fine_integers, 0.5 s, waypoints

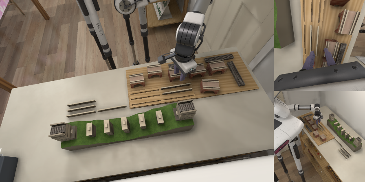R 671 3 97, 1 0 -100, -99 11 -1, 33. Base. Camera 932 -302 670, -46 16 -87, 52 85 -12
67064,256,9713,-20888,23392,-72,3347,0,0,0

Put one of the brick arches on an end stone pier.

66830,11718,8222,-16844,26422,-51,3347,12,23,1
